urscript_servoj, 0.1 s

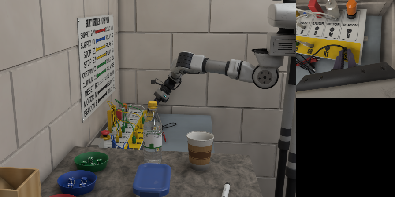R joints 7 97 117 75 -67 -79 -114, 825 -332 64, 56 28 -78, 44 -90 -1, 12. Torso joints 685. Base. Camera 363 1634 641, 23 -94 -25, -97 -24 0
servoj([0.1281, 1.6982, 2.0453, 1.3014, -1.1762, -1.3870, -1.9960])
rq_move(227)
set_torso([0.685])
set_base([0.000, 0.000, 0.0000])

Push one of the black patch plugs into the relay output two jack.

rq_move(181)
